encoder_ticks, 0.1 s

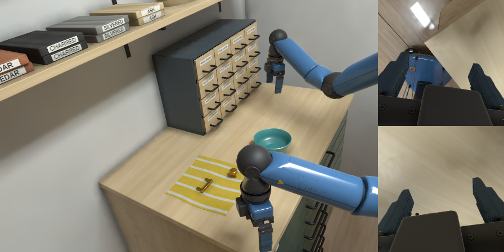R joints 69 45 74 1 -113 -68, 294 -779 1012, 5 -10 -99, -2 -100 9, 94. L joints -26 51 59 0 -110 26, 635 -51 989, 0 0 -100, 0 -100 0, 94. Torso joints 677. Camera 790 439 1633, -5 -85 -52, -98 15 -15
2839,2560,2895,2060,760,1271,94,1756,2627,2717,2048,799,2339,94,677

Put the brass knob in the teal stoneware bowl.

2801,2467,3079,2075,763,1329,94,1754,2628,2714,2048,806,2330,90,677
